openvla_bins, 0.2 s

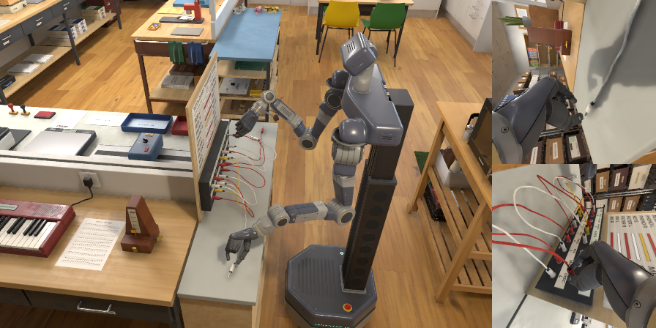R -41 -146 1913, -68 50 54, -18 60 -78, 2, tips 12 35 124, 16 59 125, 7 45 63, -10 43 56, -22 42 51. L -47 359 1459, -31 95 -8, 94 29 -20, 13, tips 15 -27 124, 15 -66 125, 7 -44 75, -10 -40 66, -22 -39 59. Base. Camera 1222, -1 -79 -61

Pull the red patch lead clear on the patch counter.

125 128 128 128 128 128 0 128 128 128 128 128 128 128 128 128 128 128 128 128 128 128 128 128 128 128 128 128 34 128 128 128 128 128 128 128 128 128 128 128 128 128 128 128 128 128 128
